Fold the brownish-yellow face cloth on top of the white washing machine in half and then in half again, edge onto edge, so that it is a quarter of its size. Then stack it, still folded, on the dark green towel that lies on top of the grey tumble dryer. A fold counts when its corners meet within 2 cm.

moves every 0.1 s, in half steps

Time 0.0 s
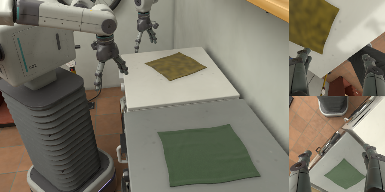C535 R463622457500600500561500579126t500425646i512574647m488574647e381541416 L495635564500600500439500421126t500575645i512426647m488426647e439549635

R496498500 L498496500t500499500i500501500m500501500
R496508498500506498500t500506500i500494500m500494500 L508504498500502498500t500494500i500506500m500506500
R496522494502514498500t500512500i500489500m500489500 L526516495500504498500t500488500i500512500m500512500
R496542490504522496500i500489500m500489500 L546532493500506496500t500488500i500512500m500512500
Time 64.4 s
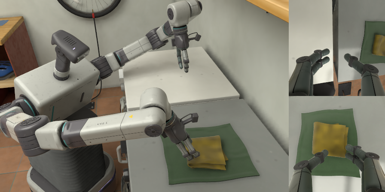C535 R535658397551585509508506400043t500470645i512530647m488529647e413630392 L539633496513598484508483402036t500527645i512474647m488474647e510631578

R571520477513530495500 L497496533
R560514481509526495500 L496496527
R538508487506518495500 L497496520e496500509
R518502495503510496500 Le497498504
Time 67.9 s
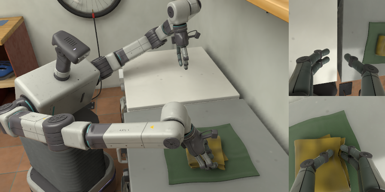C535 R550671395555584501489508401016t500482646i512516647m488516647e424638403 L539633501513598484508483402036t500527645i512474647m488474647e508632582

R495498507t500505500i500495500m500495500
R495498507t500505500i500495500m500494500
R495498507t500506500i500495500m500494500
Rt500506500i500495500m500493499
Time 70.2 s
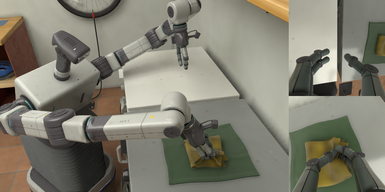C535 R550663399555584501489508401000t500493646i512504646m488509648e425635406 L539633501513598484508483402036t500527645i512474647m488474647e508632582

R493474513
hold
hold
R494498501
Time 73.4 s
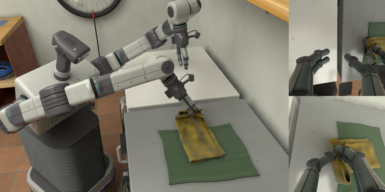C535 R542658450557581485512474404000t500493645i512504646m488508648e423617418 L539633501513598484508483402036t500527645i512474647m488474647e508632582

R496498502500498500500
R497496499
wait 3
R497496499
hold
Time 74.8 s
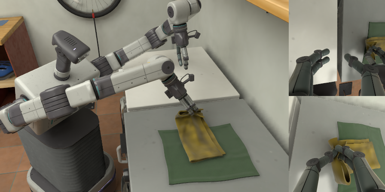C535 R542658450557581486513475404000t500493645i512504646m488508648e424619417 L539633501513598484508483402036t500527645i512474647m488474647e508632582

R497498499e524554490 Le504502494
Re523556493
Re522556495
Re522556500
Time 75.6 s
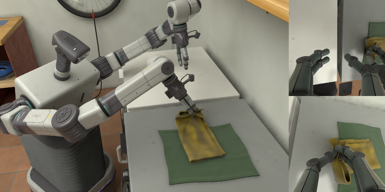C535 R542658449557581486513475404000t500493645i512504646m488508648e431639413 L539633501513598484508483402036t500527645i512474647m488474647e508632582

R497498504495500498500
R497502508487500496500
R499502516478498491500
R500506522470498490500
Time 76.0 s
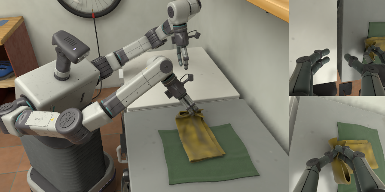C535 R542659451559579480513467407000t500493645i512504646m488508648e432643415 L539633501513598484508483402036t500527645i512474647m488474647e508632582

R500508522469498491500
R500510522469498491500
R500510522468498489500
R498510523468498489500
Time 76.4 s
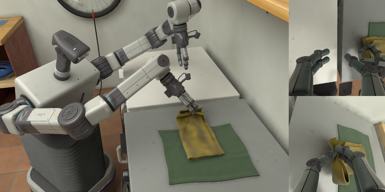C535 R544662455563569464511446417000t500494645i512504646m488508648e433640419 L539633501513598484508483402036t500527645i512474647m488474647e508632582

R498510523469498491500
R500510522471496492500
R499510521473496491500
R498510519476496492500e508516521
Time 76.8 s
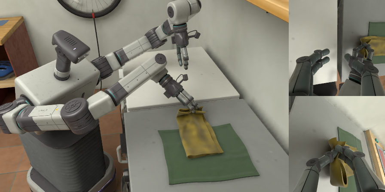C535 R544664459568556452510429430000t500494645i512503646m488508648e434639424 L539633501513598484508483402036t500527645i512474647m488474647e508632582

R498506514481498494500e509524518
R498504510487498496500e509524513
R496500506492498497500i500484490e507516510
R497500504
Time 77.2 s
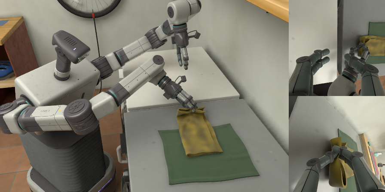C535 R545666462570549448509422438000t500495644i512497643m488509648e436642426 L539634501513598484508483402036t500527645i512474647m488474647e508632582

R498496501499500498500
hold
hold
R498490492505500502500 L497498499
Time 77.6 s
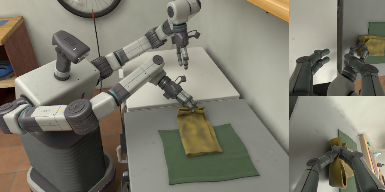C535 R545666462570548448508421439000t500495644i512497643m488509648e436642426 L539633501513598484508483402036t500527645i512474647m488474647e508632582

R499482480513502504500e496488493
R500472469523504506500e491482482
R502462463532504506500
R502458456538504508500
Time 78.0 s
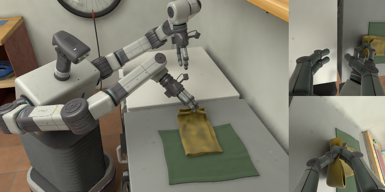C535 R545661457568558454509432427000t500495645i512497643m488509648e434639423 L539633501513598484508483402036t500527645i512474647m488474647e508632582

R503460453539504510500
R504460446537504511500
R505458444537506511500
R505462439536508509500
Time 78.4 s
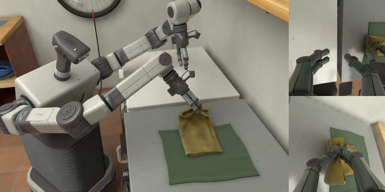C535 R546654446562572469510454412000t500495644i512497643m488509648e432638418 L539633501513598484508483402036t500527645i512474647m488474647e508632582

R505466439536506509500
R503480436536506509500
R504492428535506507500
R504506424534506505500
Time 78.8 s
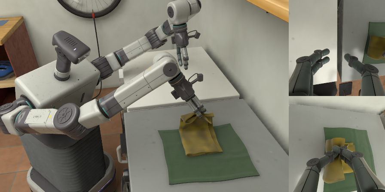C535 R547650433556582486507479403000t500495644i512497643m488509648e431638415 L539633501513598484508483402036t500527645i512474647m488474647e508632582

R505516430531506504500
R501526441529506503500
R501532453521504503500
R499536458517504503500
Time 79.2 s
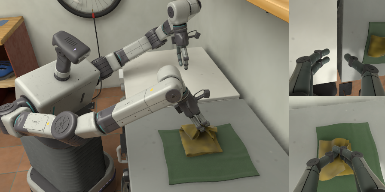C535 R548656421554584501504499400000t500496644i512497643m488509648e430643410 L539633501513598484508483402036t500527645i512474647m488474647e508632582

R499532467514504502500
R497528472513504503500
R497520481510502502500
R497510490
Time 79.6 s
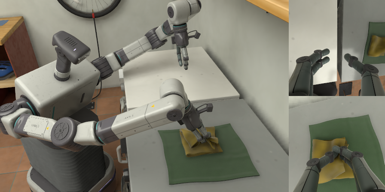C535 R549662415553585507501508400000t500496644i512497643m488509648e429646408 L539633501513598484508483402036t500527645i512474647m488474647e508632582

hold
hold
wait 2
R496496500502500499500
R497500499497500499500
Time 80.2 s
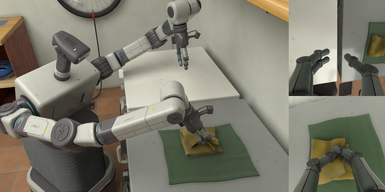C535 R549663415553584508501509400000t500496644i512497643m488509648e429647407 L539633501513598484508483402036t500527645i512474647m488474647e508632582

R499506498489498501500
R500512500483498502500
R500514500480496501500t500528481
R502516499480496501500
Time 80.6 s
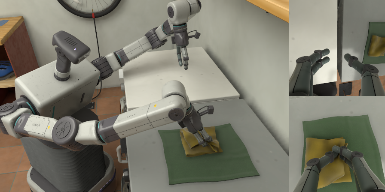C535 R550666414552586499504497400000t500496644i512497643m488509648e430646409 L539633501513598484508483402036t500527645i512474647m488474647e508632582

R501516497480496501500
R501514497480496501500
R499510498482496500500
R499504498488498499500
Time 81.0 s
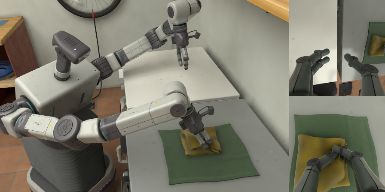C535 R551669414551585489506484402000t500496644i512497643m488509648e431646410 L539633501513598484508483402036t500527645i512474647m488474647e508632582

R497500499496500500500
hold
hold
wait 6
R492488502494500501500
